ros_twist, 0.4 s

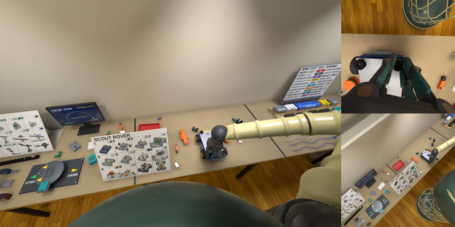R 469 -331 862, 0 0 -100, 27 96 0, 21. Base. Camera 128 -15 1671, 66 -12 -74, -18 -98 0

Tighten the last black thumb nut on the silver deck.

twist: {linear: {x: 0.000, y: -0.001, z: 0.005}, angular: {x: -0.01, y: 0.01, z: 0.00}}
gripper: {position: 0.036}
cmd_vel: {linear: {x: 0.000, y: 0.000}, angular: {z: 0.000}}
